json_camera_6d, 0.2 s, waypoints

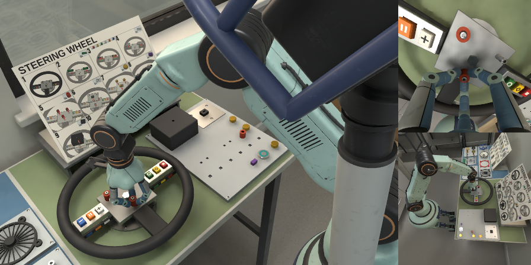R -174 174 950, 5 73 68, 72 -50 48, 15, tips 0 -16 146, 13 7 147, -14 7 146. Base. Camera 823, -5 -73 -68
{"arm": {"position": [-0.174, 0.174, 0.950], "rotation": [-0.690, -0.466, 0.553, 0.722, -0.499, 0.480], "gripper": 0.015, "thumb": [0.000, -0.016, 0.146], "index": [0.013, 0.007, 0.147], "middle": [-0.014, 0.007, 0.146]}, "base": [0.000, 0.000, 0.000]}

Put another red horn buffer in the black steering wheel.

{"arm": {"position": [-0.174, 0.174, 0.950], "rotation": [-0.690, -0.466, 0.553, 0.722, -0.499, 0.480], "gripper": 0.012, "thumb": [0.000, -0.015, 0.146], "index": [0.013, 0.008, 0.147], "middle": [-0.013, 0.007, 0.146]}, "base": [0.000, 0.000, 0.000]}
